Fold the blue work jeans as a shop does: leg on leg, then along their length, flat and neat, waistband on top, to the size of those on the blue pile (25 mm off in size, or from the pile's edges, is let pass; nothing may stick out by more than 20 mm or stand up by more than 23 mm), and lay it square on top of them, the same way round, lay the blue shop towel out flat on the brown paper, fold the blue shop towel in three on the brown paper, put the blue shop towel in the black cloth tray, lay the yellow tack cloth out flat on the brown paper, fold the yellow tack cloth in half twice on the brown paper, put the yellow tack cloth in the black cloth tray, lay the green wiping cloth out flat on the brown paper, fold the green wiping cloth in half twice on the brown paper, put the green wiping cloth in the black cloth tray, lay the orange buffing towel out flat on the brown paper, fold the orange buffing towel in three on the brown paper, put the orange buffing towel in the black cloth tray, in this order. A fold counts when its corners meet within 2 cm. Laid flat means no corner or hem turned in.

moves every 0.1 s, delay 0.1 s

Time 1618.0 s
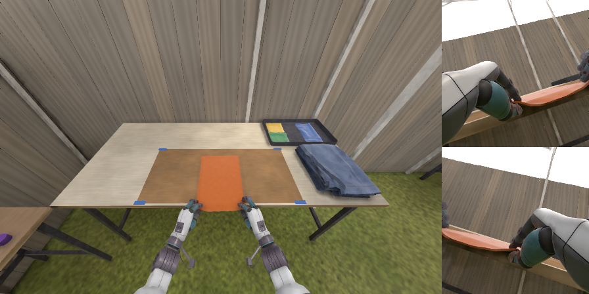C542 R525686342461551576500417556011t521546654i530566656m506588655e571655180 L471686341539552576500583444003t521454654i530432655m506429653e428655179 E500542

Rt500501499i500496499m500495500 Li500507500
Rm500495500
Rm500495500
Ri500497499m500495500 Lt500493498i499503498m500501500
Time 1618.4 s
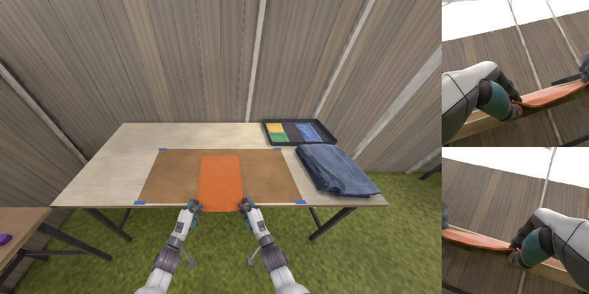C542 R525686342461551576500417556008t521545654i530565656m506581655e571655180 L471686341539552576500583444004t521455654i531435655m506428654e428655179 E500542

Rm500495500 Lt501487496i499506497m500502499
Rt500502500m500495500 Lt502482494i499510496m500504498
Rm500495500
Rm500495500
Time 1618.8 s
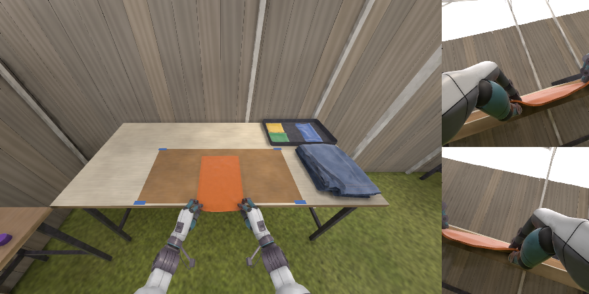C542 R525686342461551576500417556005t521544654i530565655m506574655e571655180 L471686341539551576500583444001t521453653i530434655m506430653e428655179 E500542

Rm500495500 Lt502484495
Rm500495500
Rm500494499
Rm500494499
R501494502499500500500m500494499 L500494502499500500500
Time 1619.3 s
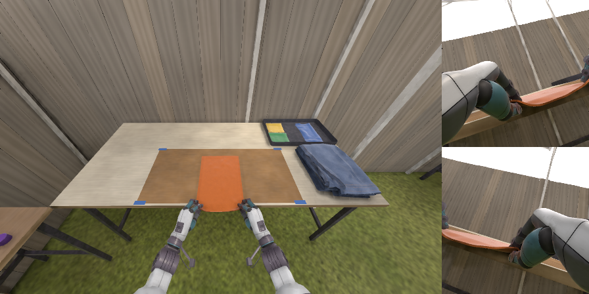C542 R525686342461551576500417556002t521545654i530565655m506569655e571655180 L471686341539551576500583444000t521453654i530434655m506430653e428655179 E500542

R501483505498500500500t501507498i499495498m500498498 L500482506498500500500
R501474509497500500500t501512496i499491497m500498498 L500474510498500500500
R500473510497500500500t502517495i499488496m500498498 L500473512497500500500
R499475513497500500500t502517495m500497499 L500475515497500500500
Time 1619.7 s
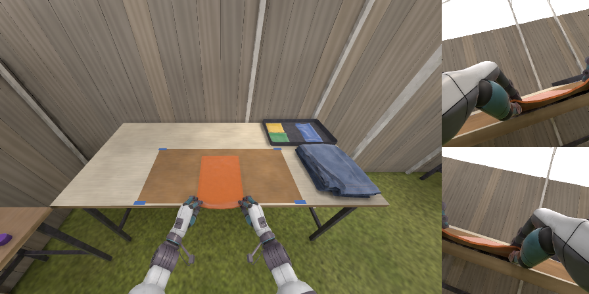C542 R525680344461553575500418558000t521546654i530565655m506565653e576655182 L471680344539553575500582442000t521452653i530434655m506432652e423655180 E500542

R500477518497500500500i499488495 L499477518497500500500
R500478521497500500500i499488495m500498499 L499478520496500500500
R500479521496500500500t502517494 L500478521496500500500
R500479520496500500500 L500479520496500500500
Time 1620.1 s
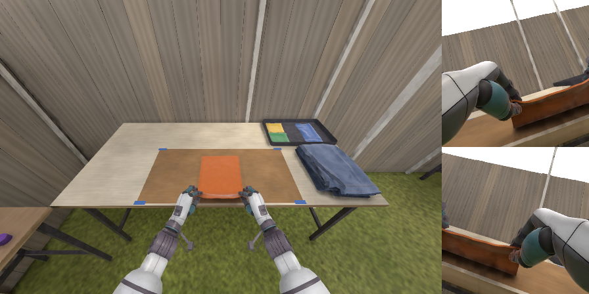C542 R525670352461557573500421562000t520548653i530565656m506564653e585655190 L470669351539557572500578438000t521452653i530434655m506432652e411655189 E500542

R500478520497500500500 L499479520497500500500
R500478520496500500500 L499478520497500500500
R500477520496500500500 L499478520496500500500e471495535
R500478521496500500500 L499478521496500500500
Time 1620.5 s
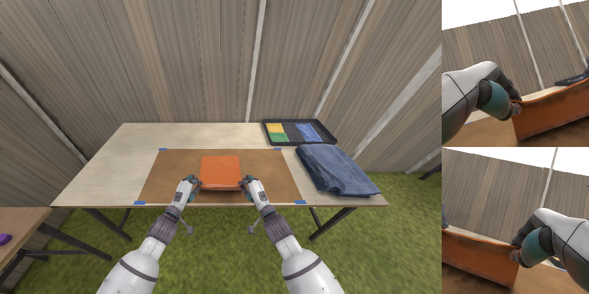C542 R525660360461561569500425566000t520548653i530565655m506564653e594655202 L470660360539561569501575434000t521452653i530434655m506432652e401655202 E500542

R500478521497500500500 L499479521496500500500
R500479521497500500500 L500479522496500500500
R500480522496500500500e522492539 L500481522496500500500
R500481523495499500500 L500481523496501500500
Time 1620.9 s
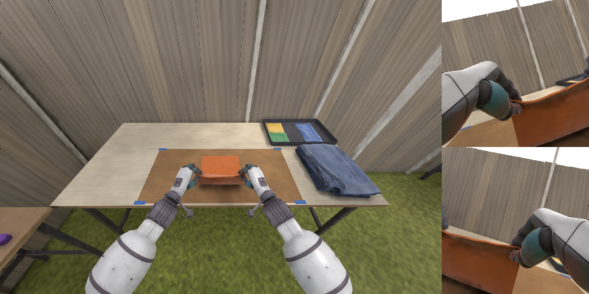C542 R525651369461565566501429570000t520548653i530565655m506564653e601654217 L470651369539565565501571429000t521452653i530434655m506432652e390652218 E500542

R501482524496499499500 L501482523496501500500
R500482524496500500500 L500482524496500500500
R499482523496500500500 L499482523496500500500
R499481523496500500500t503516495 L499481523496500500500
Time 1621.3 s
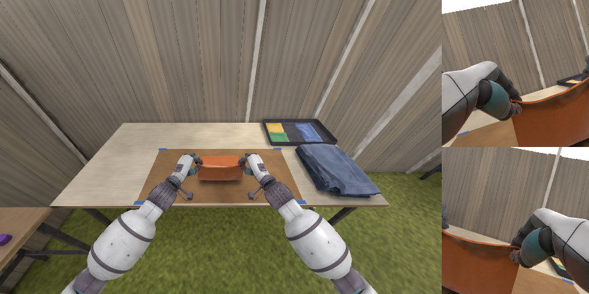C542 R525643380461569561500434575000t520548653i530565655m506564653e609650234 L470644379539569561500566425000t521452653i530434655m506432652e384649235 E500542

R500481523496500500500 L500482523495500500500
R500482523495500500500 L500482524495500500500e490485537
R501482524495500500500 L500481524496500500500
R501486518 L499485519497500500500
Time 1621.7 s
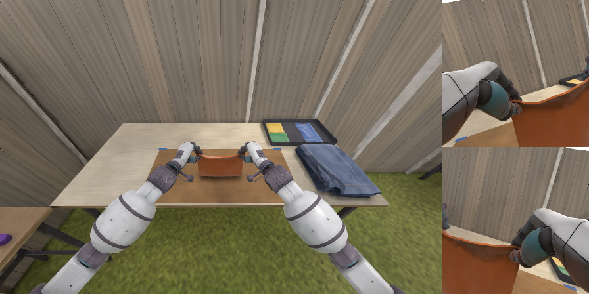C542 R525636390461573557500439579000t520548653i530565655m506564653e612646250 L470636390539573556501561421000t521452653i530434655m506432652e380643251 E500542

R500493508
L500498500
R500498498500500500500
hold
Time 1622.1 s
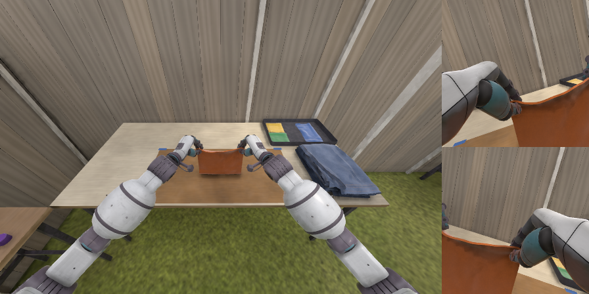C542 R525632395461574555500441581000t520548653i530565655m506564653e613643256 L470632394539575554501558419000t521452653i530434655m506432652e379641258 E500542

hold
hold
hold
L499500500
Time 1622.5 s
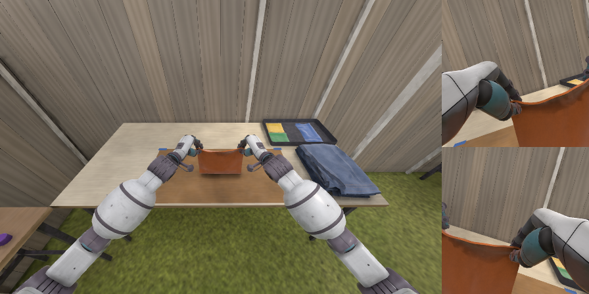C542 R525632394461574554500441581000t520548653i530565655m506564653e613643256 L470632395539575554501559419000t521452653i530434655m506432652e379641258 E500542

hold
hold
hold
hold
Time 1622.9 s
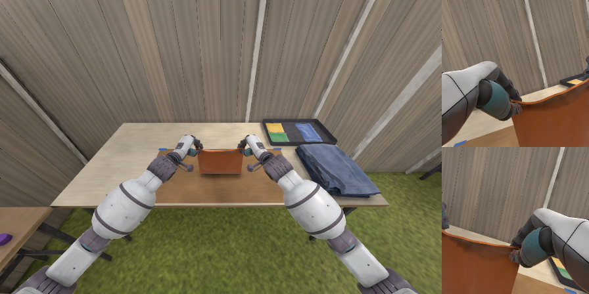C542 R525632395461574554500441581000t520548653i530565655m506564653e613643257 L470632395539574554501559419000t521452653i530434655m506432652e379641258 E500542

hold
L500500500
hold
hold
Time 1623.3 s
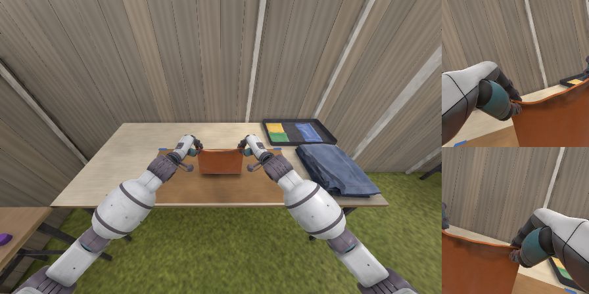C542 R525632395461574554500441581000t520548653i530565655m506564653e613643257 L470632395539574554501559419000t521452653i530434655m506432652e379641258 E500542

hold
hold
hold
R500497508 L500496507
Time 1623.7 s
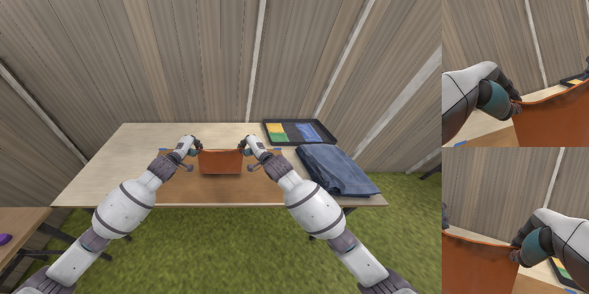C542 R525632395461574554500441581000t520548653i530565655m506564653e613643257 L470632395539574554501559419000t521452653i530434655m506432652e379641258 E500542

R500494516 L500492515
R500492519 L500491519
R499493519 L500493519
R499494519 L500494519
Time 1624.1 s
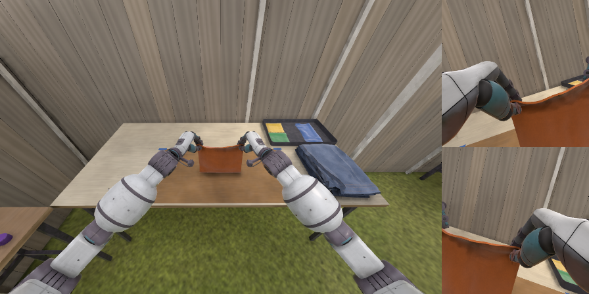C542 R525630400461574554500441581000t520548653i530565655m506564653e612642262 L470629400539574554501559419000t521452653i530434655m506432652e380639263 E500542

R500495518 L500494518
R500497518 L499498518e501493516
R500499519 L499499519
R500503519 L499503520
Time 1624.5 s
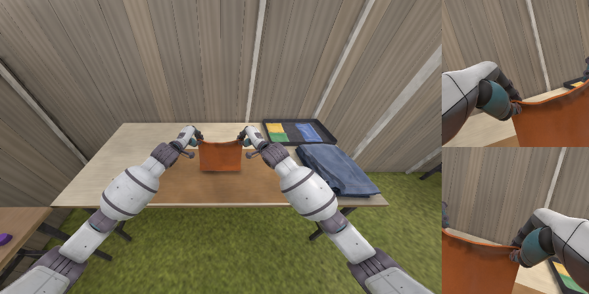C542 R525628408461574554500441581000t520548653i530565655m506564653e611640269 L470628408539575554500559419000t521452653i530434655m506432652e381637271 E500542

R500506518 L500507519
R501509517 L501509517
R501510516 L500509516
R500511516 L499511515
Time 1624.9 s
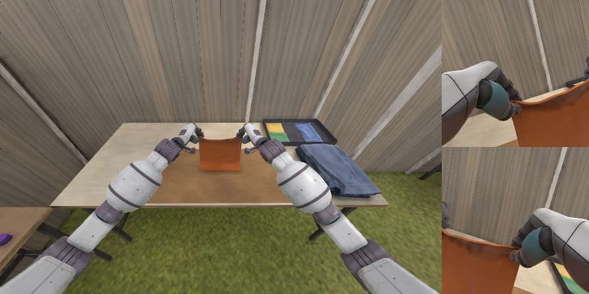C542 R525630416461574554500441581000t520548653i530565655m506564653e608639274 L470630417539575554500559419000t521452653i530434655m506432652e384636276 E500542

R499511515 L499511514
R500507509 L500507509
hold
hold
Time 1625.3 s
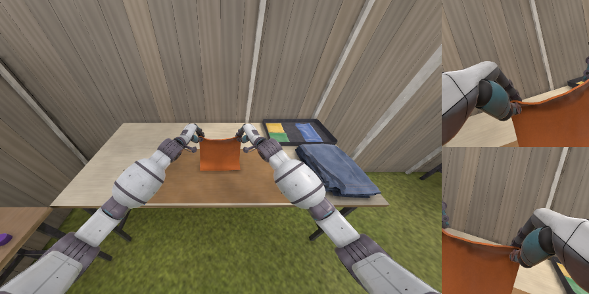C542 R525635422461574554500441581000t520548653i530565655m506564653e606639277 L470634422539575554500559419000t521452653i530434655m506432652e386636278 E500542

hold
hold
hold
hold
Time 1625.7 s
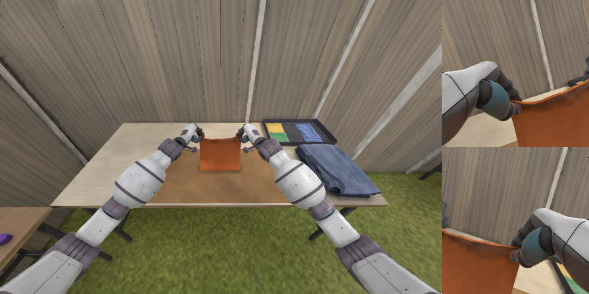C542 R525634422461574554500441581000t520548653i530565655m506564653e606639277 L470634422539574554501559419000t521452653i530434655m506432652e386636279 E500542

hold
hold
hold
hold
hold
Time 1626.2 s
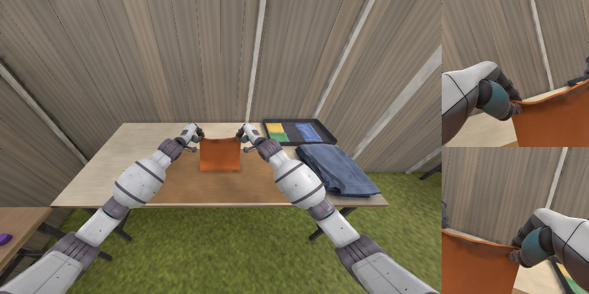C542 R525635422461574554500441581000t520548653i530565655m506564653e606639277 L470634422539574554501559419000t521452653i530434655m506432652e386636278 E500542

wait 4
R500506506 L500506506
R500512512 L500512512
R500515515 L500516515
R500514515 L500515515
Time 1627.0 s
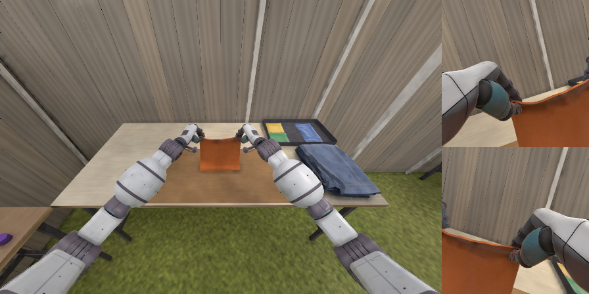C542 R525637425461574554500441581000t520548653i530565655m506564653e605639279 L470637425539575554500559419000t521452653i530434655m506432652e387636280 E500542

R499515514 L500513514
R499514513 L499513513
R500514513 L499514513
R500514513 L500515512
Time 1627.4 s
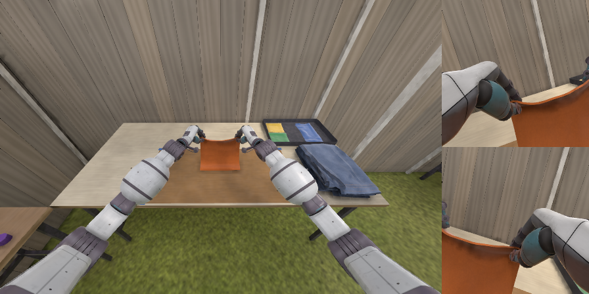C542 R525643431461574554500441581000t520548653i530565655m506564653e602639282 L470643431539575554500559419000t521452653i530434655m506432652e391636283 E500542

R500516512 L500516512
R500516511 L500516511
R500516511 L500515511
R500515511 L500516511
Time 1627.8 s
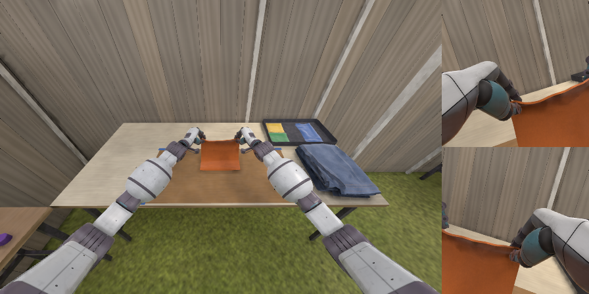C542 R525650436461574554500441581000t520548653i530565655m506564653e599638284 L470650436539575554500559419000t521452653i530434655m506432652e394636285 E500542

R500516511 L500516511
R501516510 L499516510
R501509507 L499509507
hold
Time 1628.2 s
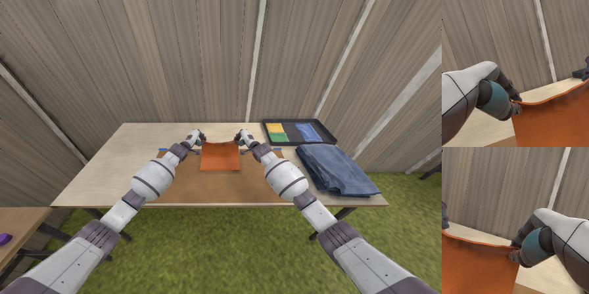C542 R525657441461574554500441581000t520548653i530565655m506564653e596638287 L470657441539574554500559419000t521452653i530434655m506432652e397636288 E500542

hold
hold
R500501499
hold
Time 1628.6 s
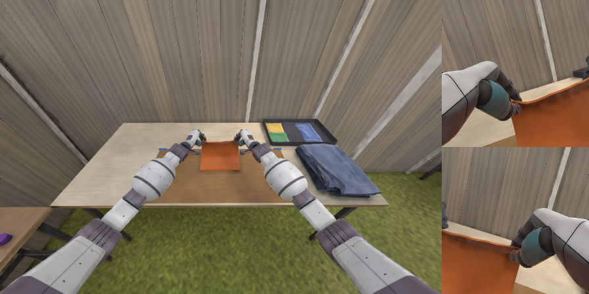C542 R525658442461574554500441581000t520548653i530565655m506564653e595638288 L470658442539574554501559419000t521452653i530434655m506432652e398636289 E500542

hold
R500500500
hold
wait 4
R500506498 L500506497
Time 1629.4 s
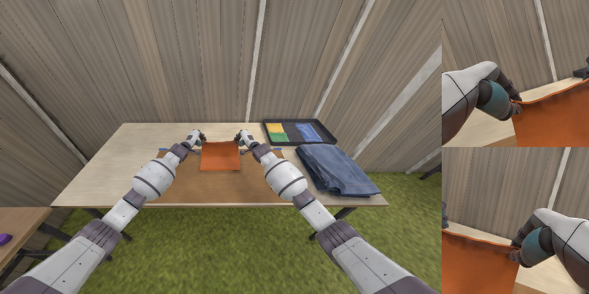C542 R525658442461574554500441581000t520548653i530565655m506564653e595638288 L470658442539574554501559419000t521452653i530434655m506432652e398636288 E500542

R500512495 L500513494
R500516493 L500516493
R500514492 L500513493
R500512491 L500512492
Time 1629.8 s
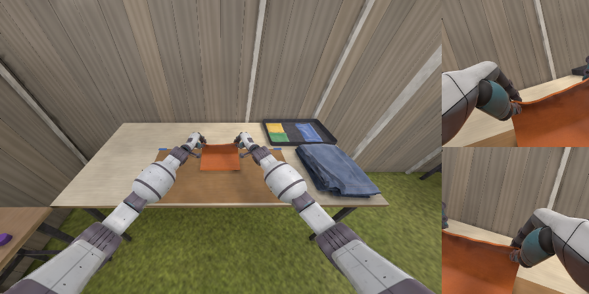C542 R525662440461574554500441581000t520548653i530565655m506564653e594640286 L470662440539575554500559419000t521452653i530434655m506432652e399639286 E500542

R500512491 L500513491
R500512490 L500512490
R500512490 L500512489
R500512489 L500511489
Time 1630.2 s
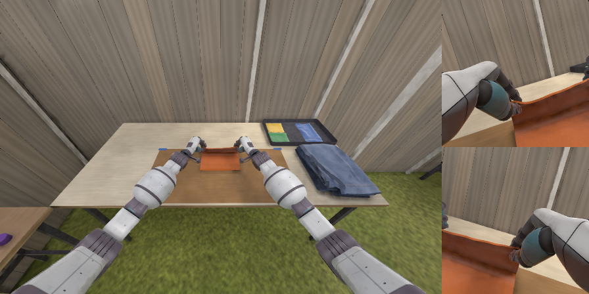C542 R525668436461574554500441581000t520548653i530565655m506564653e594643281 L470668436539574554501559419000t521452653i530434655m506432652e400642282 E500542

R500511488 L500511488
R500510488 L500510488
R500510488 L501511488
R500511488 L500510488
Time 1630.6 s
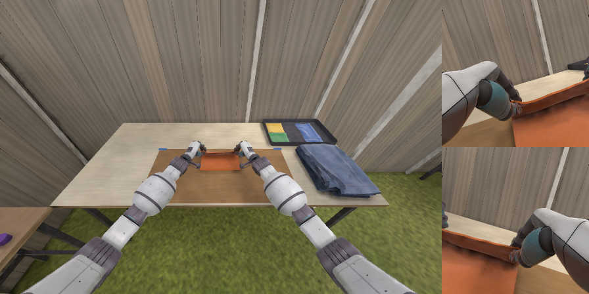C542 R525673431461574554500441581000t520548653i530565655m506564653e593646276 L470672431539574554501559419000t521452653i530434655m506432652e400645277 E500542

R500510487 L500509487
R500509487 L500508487e497504489
R500508487 L500509486
R500507486 L500508486
